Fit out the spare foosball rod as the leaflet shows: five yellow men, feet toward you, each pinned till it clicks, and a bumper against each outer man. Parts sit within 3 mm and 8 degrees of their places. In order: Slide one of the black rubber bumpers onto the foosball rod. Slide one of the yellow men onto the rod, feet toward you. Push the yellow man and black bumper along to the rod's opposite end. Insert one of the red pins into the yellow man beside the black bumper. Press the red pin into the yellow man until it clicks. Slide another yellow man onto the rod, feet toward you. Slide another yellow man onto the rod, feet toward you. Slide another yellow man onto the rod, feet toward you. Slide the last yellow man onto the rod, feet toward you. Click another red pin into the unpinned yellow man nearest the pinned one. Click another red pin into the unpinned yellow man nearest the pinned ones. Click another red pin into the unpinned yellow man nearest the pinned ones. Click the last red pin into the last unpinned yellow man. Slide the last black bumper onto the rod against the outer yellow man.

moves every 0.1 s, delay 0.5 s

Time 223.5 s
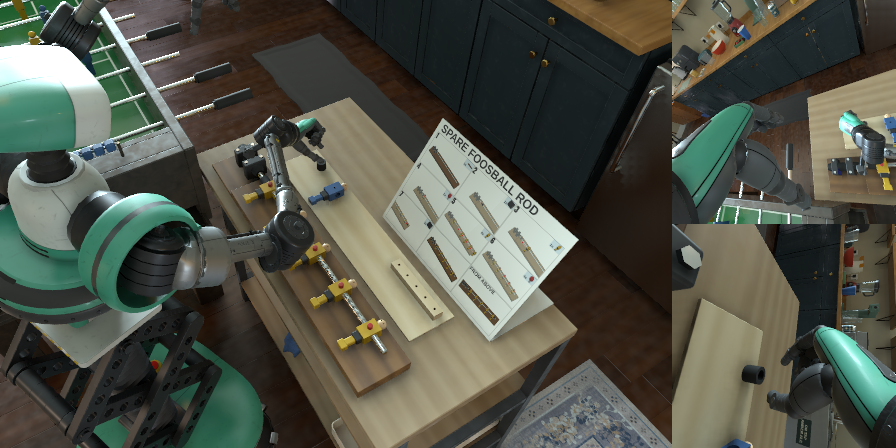C550 R487763531563578500500499600024t515520624i515574625m506544574r490540566l479539560e473724424 L436657520500600500440500420096t515512623i521394624m504394625r487393622l472396602e359664517

R499511500
R499506500
hold
hold
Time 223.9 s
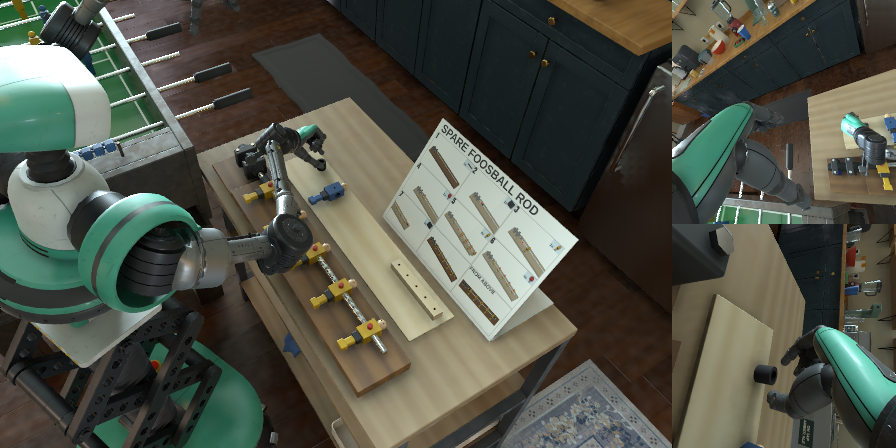C550 R488771530563578500501500600024t515520624i515574625m506544574r490540566l479539560e472726423 L436657520500600500440500420096t515512623i521394624m504394625r487393622l472396602e359664517

hold
Rt500505500i500495500
hold
Ri500495500
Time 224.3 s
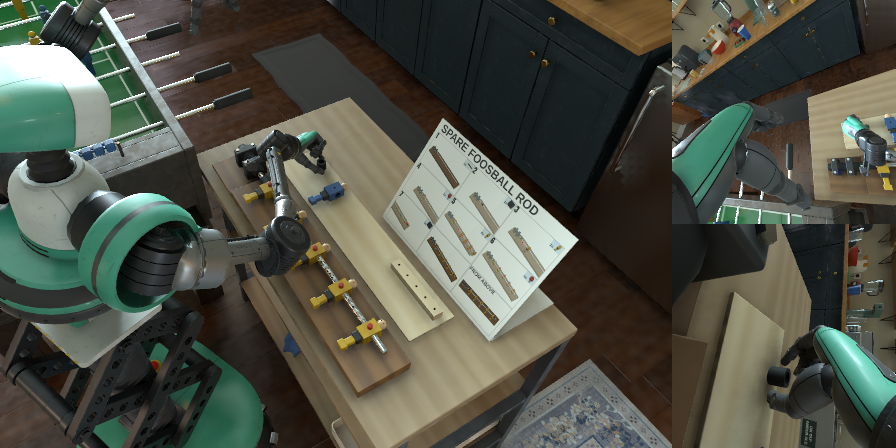C550 R488773531563578500500500600024t515520624i515574625m506544574r490540566l479539560e471727423 L436657520500600500440500420096t515512623i521394624m504394625r487393622l472396602e359664517

Rt500504500i500495500
Ri500495500
Rt500504500i500495500
Rt500504500i500495500
Rt499500500i500499500
Rt500504499i500495498m500500499r500500499l500500499
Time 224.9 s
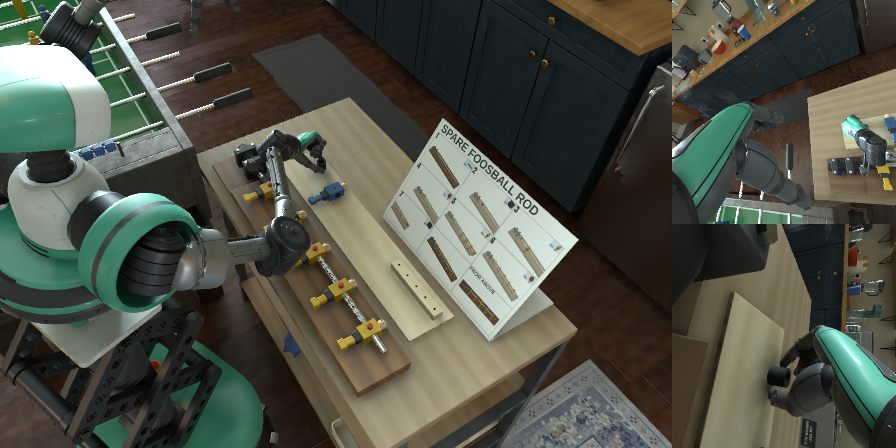C550 R488773531563578500500500600017t515525624i515569625m506544574r490540566l479539560e471727423 L436657520500600500440500420096t515512623i521394624m504394625r487393622l472396602e359664517

Rt501508498i501491497m500500497r500500497l501500497
Rt501509498i501492498
Rt501509498i501492498m500500497r500500497l501501497
Rm500500497r500500497l501500497
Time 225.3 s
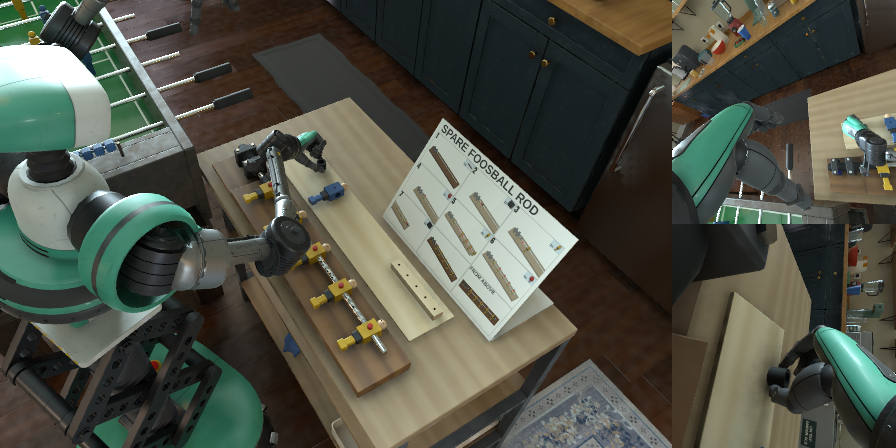C550 R488773531563578500500500600013t515527625i515565626m506544574r490540566l479539560e471727423 L436657520500600500440500420096t515512623i521394624m504394625r487393622l472396602e359664517

Rm500500497r500500497l501500498
Rm500500497r500500497l500500498
R500494499
R501486499m500500497r500501497l500500498
